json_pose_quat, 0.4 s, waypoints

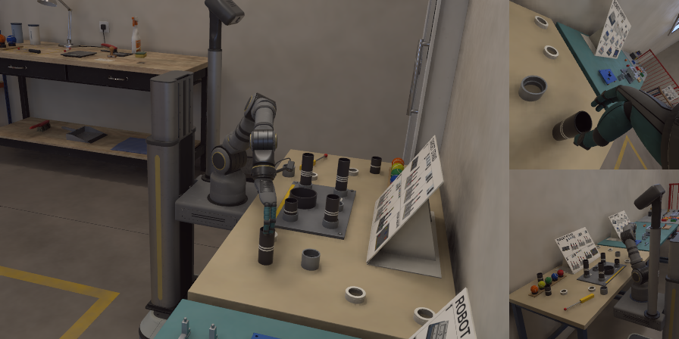R 331 -481 113, 0 0 -100, 35 -94 0, 56, tips 13 5 105, 18 74 106, 3 74 106. Base. Camera 594 -1607 701, -25 90 -36, 96 28 5
{"arm": {"position": [0.331, -0.481, 0.113], "rotation": [0.000, 0.984, 0.177, 0.000], "gripper": 0.056, "thumb": [0.013, 0.005, 0.105], "index": [0.018, 0.074, 0.106], "middle": [0.003, 0.074, 0.106]}, "base": [0.000, 0.000, 0.000]}

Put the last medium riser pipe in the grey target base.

{"arm": {"position": [0.331, -0.480, 0.085]}}
